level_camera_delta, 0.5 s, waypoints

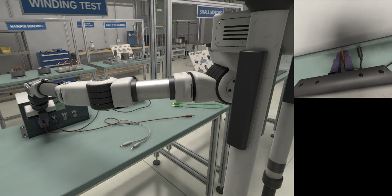R -510 384 750, -26 91 32, 78 0 62, 12. Base. Camera 442, -2 34 94, 100 5 0

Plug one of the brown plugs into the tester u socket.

R501499500500500500510 B500500500
